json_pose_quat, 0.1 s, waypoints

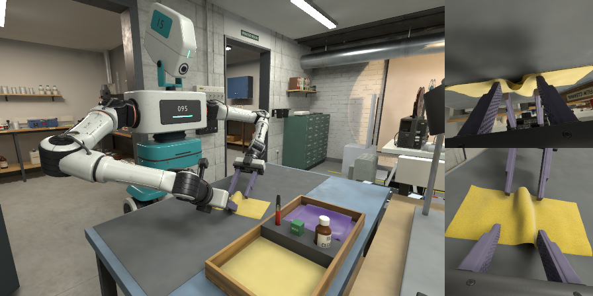R 421 -37 20, -24 78 -57, 96 29 0, 61. L 390 72 20, 23 -79 -57, 96 28 0, 59. Base. Camera 892 -532 364, -68 70 -20, 72 70 -1
{"right": {"position": [0.421, -0.037, 0.020], "rotation": [0.371, -0.527, -0.713, -0.276], "gripper": 0.061}, "left": {"position": [0.390, 0.072, 0.020], "rotation": [0.372, 0.529, 0.710, -0.278], "gripper": 0.059}, "base": [0.000, 0.000, 0.000]}

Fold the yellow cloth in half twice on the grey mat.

{"right": {"position": [0.421, -0.037, 0.017], "rotation": [0.370, -0.530, -0.714, -0.271], "gripper": 0.055}, "left": {"position": [0.390, 0.072, 0.018], "rotation": [0.370, 0.530, 0.711, -0.276], "gripper": 0.056}}
